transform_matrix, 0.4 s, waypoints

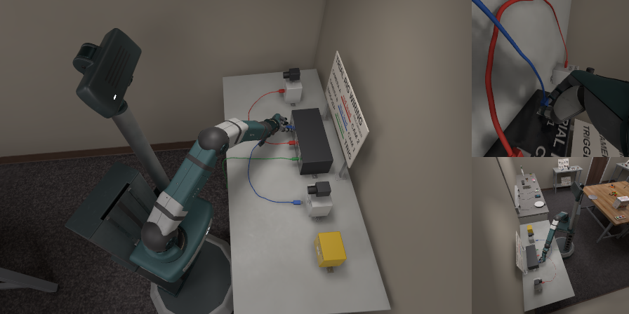R 244 736 917, 65 42 -64, -56 83 -2, 5, tips 19 32 124, 16 57 126, 7 45 63. Base. Camera 460 -134 2024, -28 46 -84, 90 44 -6
matrix: -0.520 -0.557 0.648 0.244 -0.368 0.831 0.418 0.736 -0.771 -0.021 -0.636 0.917; gripper: 0.005; thumb: 0.019 0.032 0.124; index: 0.016 0.057 0.126; middle: 0.007 0.045 0.063
base: 0.000 0.000 0.000

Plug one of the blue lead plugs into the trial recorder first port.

matrix: -0.515 -0.549 0.659 0.255 -0.359 0.836 0.416 0.740 -0.779 -0.022 -0.627 0.914; gripper: 0.000; thumb: 0.019 0.063 0.110; index: 0.023 0.024 0.108
base: 0.000 0.000 -0.001
